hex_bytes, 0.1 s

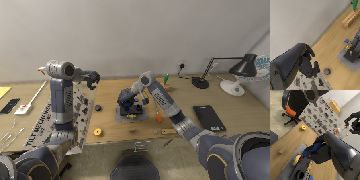R -50 530 321, -1 100 6, -99 0 -14, 34, tips 25 23 124, 20 73 125, 4 70 126, -13 67 121, -28 68 109. L -235 436 398, 0 100 0, -20 0 -98, 11, tips 18 -29 107, 17 -65 108, 7 -44 74, -10 -40 66, -22 -39 59. Base. Head -4 50. Camera 760, 0 77 64, 100 0 0

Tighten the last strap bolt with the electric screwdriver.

8038037EC800800800CCE800800800800800800800800800800800800800800800800800800800800800E3F800800800800800800800800800800800800800800800800800800800800
